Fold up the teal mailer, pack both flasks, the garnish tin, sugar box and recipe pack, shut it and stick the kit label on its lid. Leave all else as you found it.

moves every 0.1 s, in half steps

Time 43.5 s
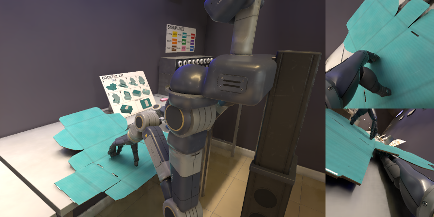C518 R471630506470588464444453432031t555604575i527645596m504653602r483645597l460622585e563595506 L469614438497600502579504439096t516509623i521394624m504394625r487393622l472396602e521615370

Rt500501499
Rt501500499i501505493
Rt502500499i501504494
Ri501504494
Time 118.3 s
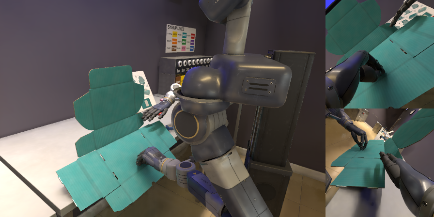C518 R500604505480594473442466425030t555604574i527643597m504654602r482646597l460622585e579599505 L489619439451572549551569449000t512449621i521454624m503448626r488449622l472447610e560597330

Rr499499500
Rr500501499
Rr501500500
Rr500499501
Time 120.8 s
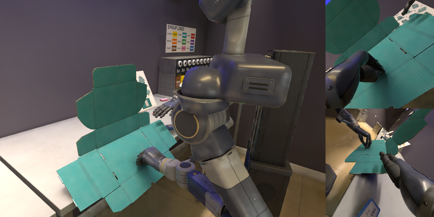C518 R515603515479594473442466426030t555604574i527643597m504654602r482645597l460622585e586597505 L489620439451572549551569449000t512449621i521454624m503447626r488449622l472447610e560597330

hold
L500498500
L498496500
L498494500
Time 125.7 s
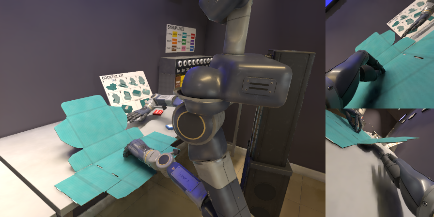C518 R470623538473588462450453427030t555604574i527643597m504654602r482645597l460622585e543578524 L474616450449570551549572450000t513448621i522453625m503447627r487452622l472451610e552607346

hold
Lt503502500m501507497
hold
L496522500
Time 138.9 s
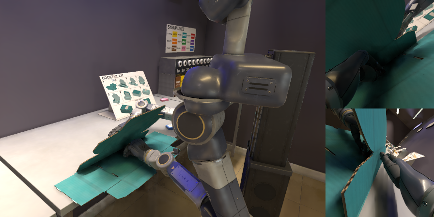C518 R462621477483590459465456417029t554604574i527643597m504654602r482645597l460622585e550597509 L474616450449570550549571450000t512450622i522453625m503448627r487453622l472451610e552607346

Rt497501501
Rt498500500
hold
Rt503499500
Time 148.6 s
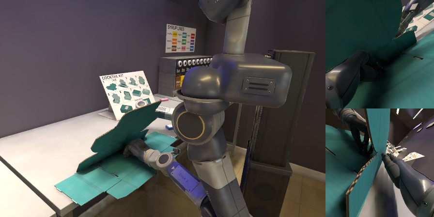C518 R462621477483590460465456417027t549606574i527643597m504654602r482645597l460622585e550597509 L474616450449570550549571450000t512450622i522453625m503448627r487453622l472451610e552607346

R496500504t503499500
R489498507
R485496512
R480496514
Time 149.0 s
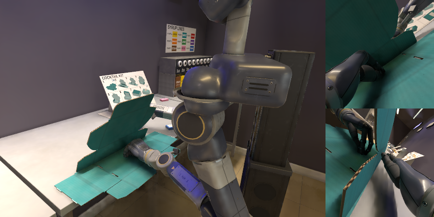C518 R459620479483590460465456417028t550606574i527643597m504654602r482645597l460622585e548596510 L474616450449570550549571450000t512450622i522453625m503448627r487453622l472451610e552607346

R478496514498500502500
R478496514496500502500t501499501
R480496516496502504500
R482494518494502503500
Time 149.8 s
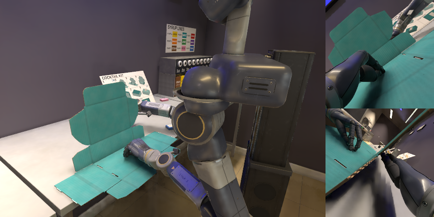C518 R451617487478586453464449422028t552605575i527643597m504654602r482645597l460622585e541592512 L474616450449570550549571450000t512450622i522453625m503448627r487453622l472451610e552607346

R494492517496504502500t502499499
R495494512t501500500
R498496504500502500500t498501500
Rt497502500
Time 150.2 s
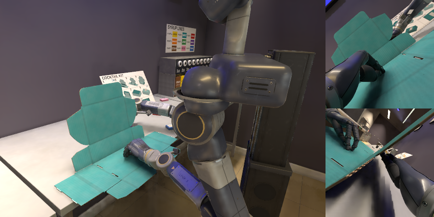C518 R450616489477585452463447424029t553605575i527643597m504654602r482645597l460622585e540591513 L474616450449570550549571450000t512450622i522453625m503448627r487453622l472451610e552607346

Rt501500500
R500500500t503499500
hold
Rt501500500
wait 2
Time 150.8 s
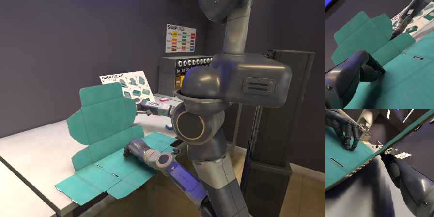C518 R450616489477585453463447424029t554604574i527643597m504654602r482645597l460622585e541591513 L474616450449570550549571450000t512450622i522453625m503448627r487453622l472451610e552607346

Rt498500500
hold
Rt497501500
Rt497501500
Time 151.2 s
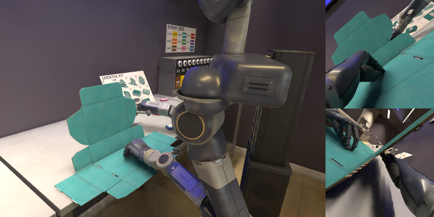C518 R450616489477585453463447424029t553605575i527643597m504654602r482645597l460622585e541591513 L474616450449570550549571450000t512450622i522453625m503448627r487453622l472451610e552607346

Rt499501500
Rt502499500
Rt504499500
Rt504499500
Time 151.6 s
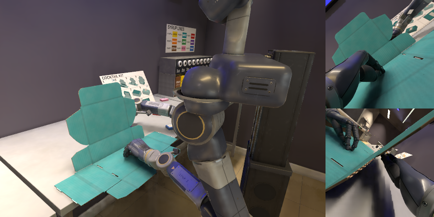C518 R450616489477585453463447424029t553605575i527643597m504654602r482645597l460622585e541591513 L474616450449570550549571450000t512450622i522453625m503448627r487453622l472451610e552607346

Rt504499500
Rt504499500
hold
Rt504499500
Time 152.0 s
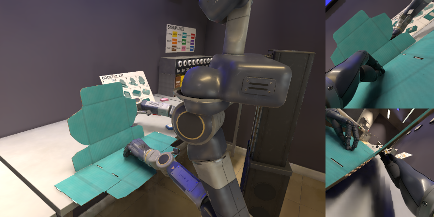C518 R450616489477585453463447424030t557604574i527643597m504654602r482645597l460622585e541591513 L474616450449570550549571450000t512450622i522453625m503448627r487453622l472451610e552607346

Rt503499500
Rt501500500
Rt498501500
Rt499500500
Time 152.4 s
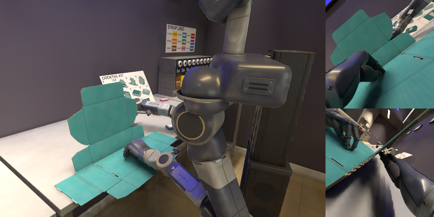C518 R450616489477585453463447424030t557603574i527643597m504654602r482645597l460622585e541591513 L474616450449570550549571450000t512450622i522453625m503448627r487453622l472451610e552607346

Rt498501500
Rt499500500
hold
hold
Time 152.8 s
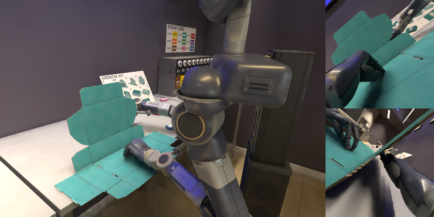C518 R450616489477585453463447424030t555604574i527643597m504654602r482645597l460622585e541592513 L474616450449570550549571450000t512450622i522453625m503448627r487453622l472451610e552607346

hold
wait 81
R503502494
R503506486502498500500
R506508479504496498500t499501500
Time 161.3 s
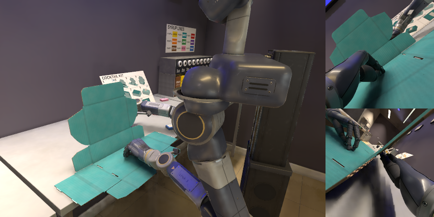C518 R451617487478585453464448423030t555604574i527643597m504654602r482645597l460622585e541592512 L474616450449570550549571450000t512450622i522453625m503448627r487453622l472451610e552607346

R509510475504494498500
R511510475506494499500t501500500e508502501
R515510475508494497500
R520506478508496497500
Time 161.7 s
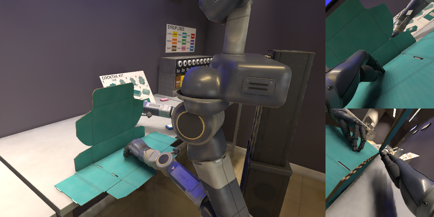C518 R454619482482588457466453419029t554605574i527643597m504654602r482645597l460622585e542593512 L474616450449570550549571450000t512450622i522453625m503448627r487453622l472451610e552607346

R524502480508498497500t503499500
R526500483
R526502483
R524506484502500500500t503499500
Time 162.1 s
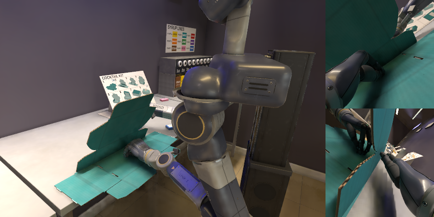C518 R459619479482590459465456417029t553605575i527643597m504654602r482645597l460622585e547596510 L474616450449570550549571450000t512450622i522453625m503448627r487453622l472451610e552607346

R522508484
R518510486
R511510489t505498499
R507506495
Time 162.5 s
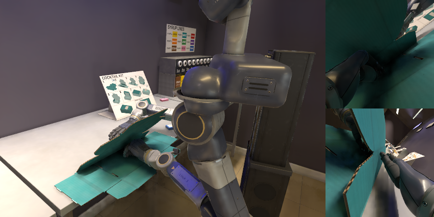C518 R462621476483590459465456417029t554604574i527643597m504654602r482645597l460622585e551598508 L474616450449570550549571450000t512450622i522453625m503448627r487453622l472451610e552607346

Rt505498500
hold
hold
Rt505498500
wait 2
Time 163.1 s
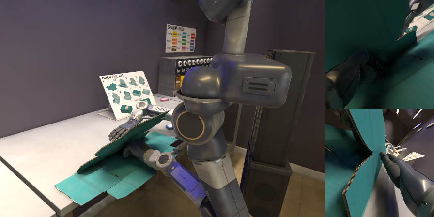C518 R462621476483590460465456417029t555604574i527643597m504654602r482645597l460622585e551599508 L474616450449570550549571450000t512450622i522453625m503448627r487453622l472451610e552607346

R500500500500498500500 L507504493496498496500
R498498500 L520494486
R498498498502500500500 L536490464
R502498496502500500500 L547490441
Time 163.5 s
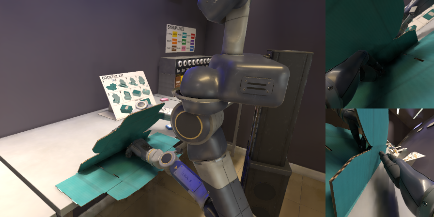C518 R462622477484590459465456417030t558603574i527643597m504654602r482645597l460622585e550598508 L478615447451572549551569449000t512450622i521454624m503448627r487454621l472451610e556604342

R504498496t502499501 L538492426500502500500t503507502i499496501m501501498r500495500l500496500
Rt501499501 L521498420500504500500
Rt499500500 L503500416500506500500t503506502i500497500m501502498
Rt498501500 L491498415500508500500t504501501i500499500m501504498r500499500
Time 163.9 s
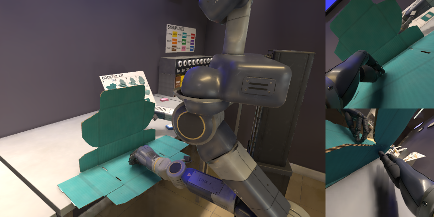C518 R462621476484590460465457417031t558603575i527643597m504654602r482645597l460622585e550598508 L483614429452572550550569447000t512451621i521453624m503447626r487450621l472448610e573590335

R502500498502500500500t498501500 L487498416500510500500t504499501i500500499e516460462
R504500496504502498500t498501500 L487500414500508500500
R508502499506502497500 L489500414500508500500
R510504499508502497500 L489498414500508500500t504502501i500499500m501504498
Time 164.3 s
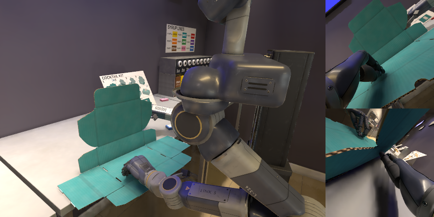C518 R463622476485591462464459416030t556604575i527643597m504654602r482645597l460622585e551598508 L480614411456572553546569444000t512450622i521453624m503447627r487449621l472447610e577581329

R510506499508502497500 L487498414500508500500t504503501
R510506499508504497500e512500503 L487498416500508500500
R510504499508504497500 L489500432500506500500t504500500i499500500
R510504499508504497500 L495500451500504500500t504498499i499501499m500505497
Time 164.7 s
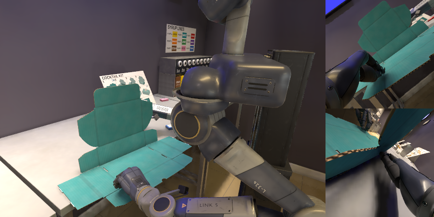C518 R465623477486594469461466415029t555604575i527643597m504654602r482645597l460622585e553598509 L477614394459572556542569441000t512451622i521453624m504447627r487449621l472447610e577578326

R510504499506504497500 L499500474t504497499
R510506497506504497500 Lt504495498i500503498m501506497r500501500
R508506497 L500500500500500502500
R506502499504502498500
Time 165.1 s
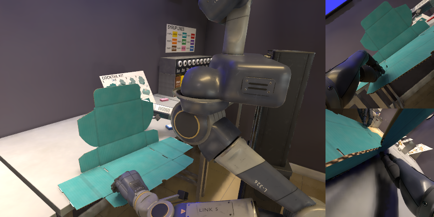C518 R466625477487595473458470414029t555604575i527643597m504654602r482645597l460622585e555599508 L477614391459572556541569441000t512451621i521454624m504447626r487450621l472447610e577577326

R504500500 Lt505492497i499503498
Lt505491497i499504498m501507497
Lr501501500
Lt505493497i499503498
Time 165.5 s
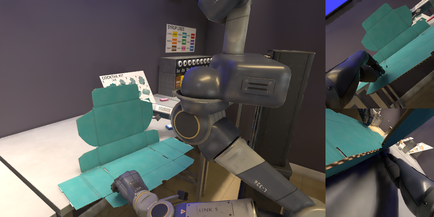C518 R467625477488596474457472414029t555604575i527643597m504654602r482645597l460622585e555599508 L477614391459572556541569441000t512451622i521454624m504447627r488451621l472447610e577577326

Lt504495498i500502499m500506497
Lt504494498
L504500500t505492497i500503498m501507496
Lt505493498m501506497
Lt505492497
Lt505491496m501507496
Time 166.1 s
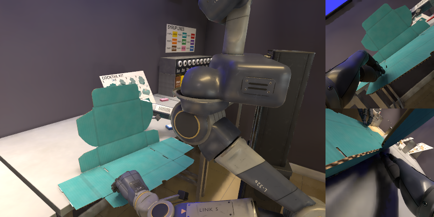C518 R467625477488596474457472414029t555604575i527643597m504654602r482645597l460622585e555599508 L477614391459572556541569441000t512450622i521455624m504447627r488451621l472447610e577577326

Lt504493498m501506497
Lt504492497
Lt505491497m501507497
Lt504494498i499502499m501506497r499499500
Lt504495498
Lt504496499i499501499
Lt504495498
Lt505494498i499502499
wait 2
Lt505493497i500503498
Rt501500499 Lt505492497m501507496
Lt505493498
Lt505492497r500501500
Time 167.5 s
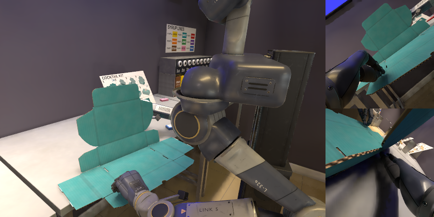C518 R467625477488596474457472414029t556604574i527643597m504654602r482645597l460622585e555599508 L477614391459572556541569441000t512451622i521455624m504447627r487450621l472447610e577577326

hold
Rt500500501 Lt505493497
Lt505492497
Lt505491496i499504498
Rt498501500 Lt505490496
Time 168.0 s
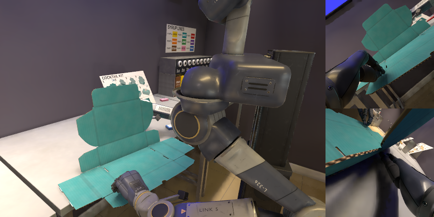C518 R467625477488596474457472414030t556604575i527643597m504654602r482645597l460622585e555599508 L477614391459572556541569441000t512451622i521455624m504447627r487451621l472447610e577577326

Rt497501500
Rt497501500 Lt505489496i499505498m500508496
Rt499500500
Rt502499500 Lt505492497i500503498m501507496
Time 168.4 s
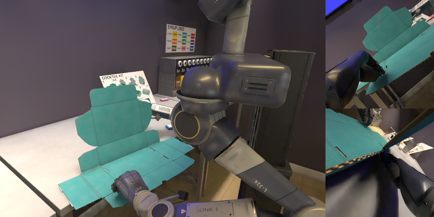C518 R467625477488596474457472414029t553605575i527643597m504654602r482645597l460622585e555599508 L477614391459572556541569441000t511450622i520455624m503447627r487451621l472447610e577577326

Lt506490496i500505498m501508496
Lt505494498i500503499m501507497r500499500
Lt505495498i499502499m501506497
Lt504497499i499501499
hold
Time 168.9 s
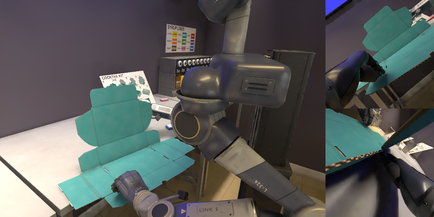C518 R467625477488596474457472414030t555604575i527643597m504654602r482645597l460622585e555599508 L477614391459572556541569441000t511451622i520455624m504447627r487450621l472447610e577577326

Lt505493498i500503499
Lt505492497i500503498m501507496
Lt505493497
Lt506485493i499507496m501510495r501502499
Lt507475485i498513493m501513493r501503499
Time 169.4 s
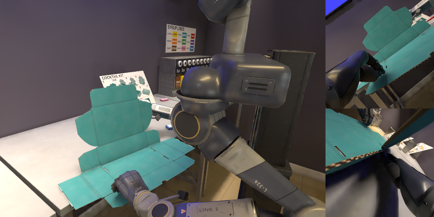C518 R467625477488596474457472414030t555604575i527643597m504654602r482645597l460622585e555599508 L477614391459572556541569441000t512449621i521455623m504446627r488451621l472447610e577577326

R502498500 L500498500t507474484i498513493m501514492r501503499
R506496515 L498486502t507475485m500514493
R510494535 L495472506
R514492558498502502500 L502464522498500498500
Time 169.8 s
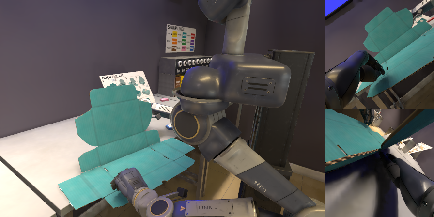C518 R468624480488596474457472414030t555604575i527643597m504654602r482645597l460622585e556598509 L476611392459572556541569441000t511448620i521457622m501446627r489454620l472447610e576577324

R516492576496504504500e512486519 L509464543496498498500t506483491i499507496m504511494r500499500
R517492584494504503500 L522474557494496495500t506486493i499506497m504509495
R517494582494504503500 L530484562494496495500t506484491i499508496m503511494
R515496566496502504500 L526490553496496498500t507476486i498512494m502514493r500501500e466494462
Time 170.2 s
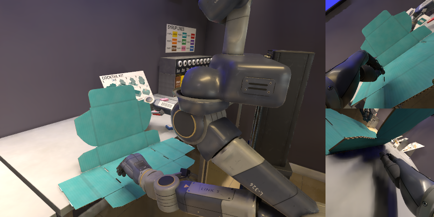C518 R471623498484594471456467417030t555604575i527643597m504654602r482645597l460622585e558596513 L480605403461575553545566439000t511448621i520456623m503445627r489453620l472447610e572573316

R511496549498502502500 L520496538496498498500r500501500e467502472
R508494541498502502500 L517496530498498498500t509476486e481510490
R508496539498502502500 L517494530498498498500e519520532
R511496549496504502500 L522494539496498498500
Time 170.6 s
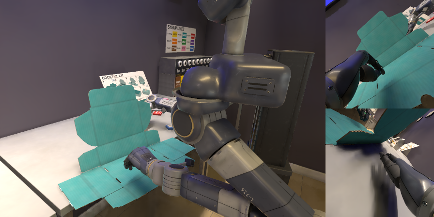C518 R472622508482593469455464418030t555604575i527643597m504654602r482645597l460622585e558593515 L484604411461577550547564439000t512447620i521457623m508444628r489454620l472447610e569575316

R513494566494504503500 L527494551494496495500e579526621
R514494578494504503500 L530494560494496495500
R513492582494504503500 L531494564492498495500
R512494574496504504500 L528492559494498495500
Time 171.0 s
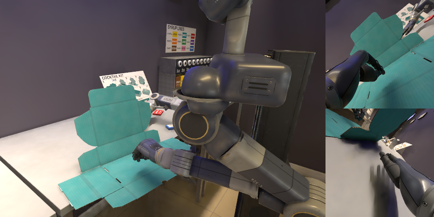C518 R475621524479591464454458422030t555604575i527643597m504654602r482645597l460622585e555587520 L490603424462581545551559438000t512447620i521457623m508444628r489454620l472447610e586577343

R510494557498502504500e485468525 L523494545496498496500
R508496535498502502500 L517496528
R505496513 L511498511
hold
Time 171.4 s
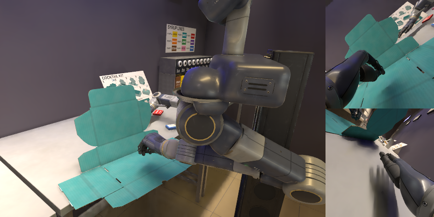C518 R477620533477590462453456424030t555604575i527643597m504654602r482645597l460622585e552582524 L493602431463582543553557437000t512447620i521457623m508444628r489454620l472447610e592573355

hold
hold
hold
hold
R500500498
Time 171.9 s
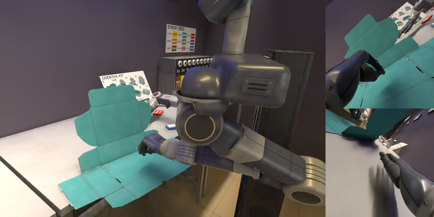C518 R476620533477590462453456423030t555604575i527643597m504654602r482645597l460622585e552582524 L493602431463582544553557437000t512447620i521457623m508444628r489454620l472447610e591573355

R500500498
hold
hold
Lt506483491i499505497m497513494
Lt520476487i501480505m497503499r499495502l500499500
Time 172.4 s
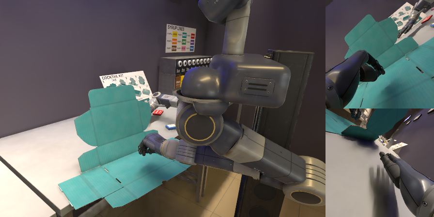C518 R476621533477590463453456423030t555604575i527643597m504654602r482645597l460622585e552582524 L493602431463582544553557437000t512447620i521456623m505443628r489454620l472447610e591573354

Lt534470480i505445503m498470505r496470507l495488501
Lt542464472i508416485m499429493r494435501l486467499
Lt542465465i504419474m500415475r495419482l487445487
Lt516473467i499456475m500443474r498436472l491450479
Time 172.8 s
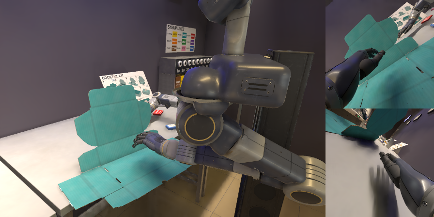C518 R476621533477590463453456423030t555604575i527643597m504654602r482645597l460622585e552582524 L493602431463582544553557437028t558408589i528368608m504363617r482376616l458401604e591573355

Lt505485479i498484487m501477484r501471481l500469481
Lt497492491i499494493m500490491r501491491l502487489
Lt497498498i500497496m500494494r500496495l502492492
L500506498500502500500t497499500r499495495
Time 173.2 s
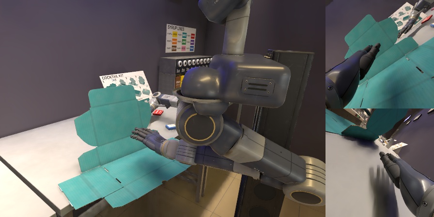C518 R476621533477590463453456423030t555604575i527643597m504654602r482645597l460622585e552582524 L493602431463582544553557437029t556397575i526358598m504348604r483357600l460379587e591573354

L498518500498504500500t499499500
L498532502498508500500i500499499m500501500e476536481
L498548502498512498500r500499498
L498558504498514498500t501500500m500501500
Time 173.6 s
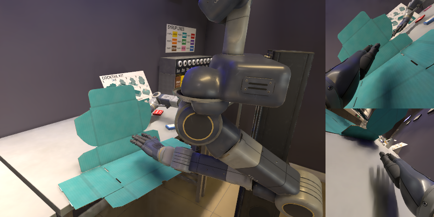C518 R476620533477590462453456423030t555604575i527643597m504654602r482645597l460622585e552582524 L493609432466583545549556433027t556396575i526357597m504351608r482355598l460377585e586581351

L495562506498514500500t500500499m500495494
L497562506496516500500r500499498e449548466
L495560506496516498500t497499500
L494550503490514495500t494498501
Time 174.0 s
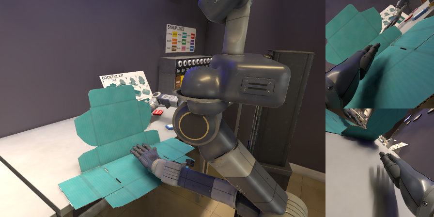C518 R476621533477590463453456423030t555604575i527643597m504654602r482645597l460622585e552582524 L492624434474585546541553426028t555396574i526356597m504349606r482357601l460377585e575591344

L488534499481512490500t498499501m500501500
L486520497477508487500t501500500r500497497
L488512495481506490500t501500500m500496495
L490508495487504495500t498499500m500494493r500497496
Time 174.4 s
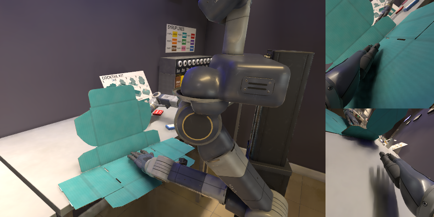C518 R476621534477590462453456423030t555604575i527643597m504654602r482645597l460622585e552582524 L489629433483592534540538416027t555396575i526356597m504351607r482355598l460377585e572597353

L488504499t498499500r500498497
L485500504m500496495r500500499
L481500510m500497495r500501501
L476500514t499500500m500497495
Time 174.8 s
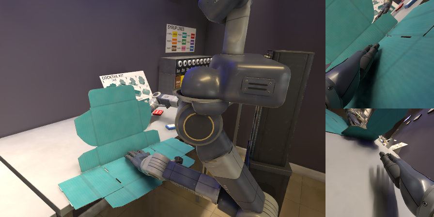C518 R476621533477590463453456423030t555604575i527643597m504654602r482645597l460622585e552582524 L485629435484593533539537416028t553395575i526356597m505349605r482355597l460377585e568601356

L474500513t501500500m500501500
L474498513t502501500m499498497
L474498513t502501500
L474500513t499499500
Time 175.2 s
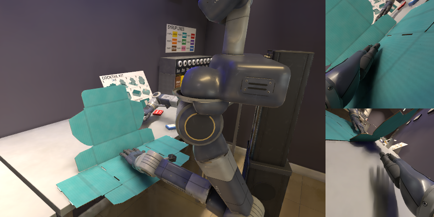C518 R476620533477590463453456423030t555604575i527643597m504654602r482645597l460622585e552582524 L479629438483593533539537416028t555396575i526356597m505349606r482355598l460377585e560605358

L474500513m499496495
L474500513t501500500m499496494
L474500513m499496494
L477500512m499497494
